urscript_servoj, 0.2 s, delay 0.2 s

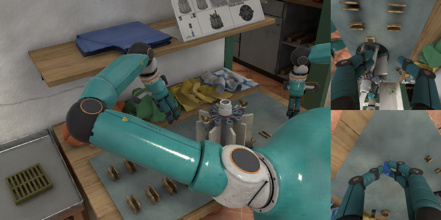R joints 89 105 -64 127 99 -79 -90, 396 -352 64, 0 0 -100, -71 71 0, 5, tips 0 -12 145, 12 12 146, -12 8 146. L joints 132 79 -87 105 -58 79 52, 490 161 207, 0 -30 -95, 100 -1 1, 53, tips 0 36 145, 12 -35 147, -12 -35 147. Torso joints 380. Base. Camera -257 574 753, 74 -41 -53, -51 -86 -6
servoj([1.5554, 1.8342, -1.1217, 2.2140, 1.7360, -1.3723, -1.5629]) # right
rq_move(245) # right
set_thumb([0.000, -0.012, 0.145]) # right
set_index([0.012, 0.012, 0.146]) # right
set_middle([-0.012, 0.008, 0.146]) # right
servoj([2.3094, 1.3806, -1.5135, 1.8265, -1.0078, 1.3702, 0.9125]) # left
rq_move(147) # left
set_thumb([0.000, 0.036, 0.145]) # left
set_index([0.012, -0.035, 0.147]) # left
set_middle([-0.012, -0.035, 0.147]) # left
set_torso([0.380])
set_base([0.000, 0.000, 0.0000])

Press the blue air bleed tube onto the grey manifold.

servoj([1.7805, 1.7575, -1.1461, 2.1679, 1.8334, -1.5342, -1.3917]) # right
rq_move(255) # right
set_thumb([0.000, -0.007, 0.143]) # right
set_index([0.012, 0.009, 0.145]) # right
set_middle([-0.012, 0.005, 0.145]) # right
servoj([2.3167, 1.3812, -1.5212, 1.8260, -1.0048, 1.3684, 0.9104]) # left
set_thumb([0.000, 0.035, 0.146]) # left
set_middle([-0.012, -0.034, 0.147]) # left
set_base([0.000, 0.000, 0.0001])
